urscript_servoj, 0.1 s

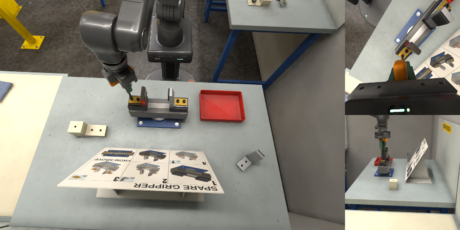R joints 10 27 82 0 71 -143, 519 -146 225, 0 0 -100, 73 69 0, 17. Torso joints 486. Camera 830 10 719, -39 1 -92, -1 100 2
servoj([0.1722, 0.4712, 1.4274, -0.0003, 1.2404, -2.4992])
rq_move(216)
set_torso([0.486])

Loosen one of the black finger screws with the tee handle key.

servoj([0.1725, 0.4687, 1.4249, 0.0006, 1.2462, -2.8787])
rq_move(255)
